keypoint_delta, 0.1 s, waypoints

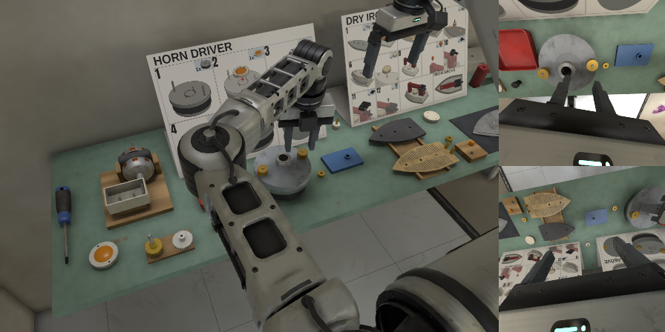R 297 406 660, 0 100 0, -90 0 -43, 110. L 109 545 560, 0 100 -1, 100 0 10, 42. Base. Camera 677, 0 74 67, 100 1 0

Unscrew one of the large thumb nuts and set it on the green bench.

R500499500 L515511525499500489500500518
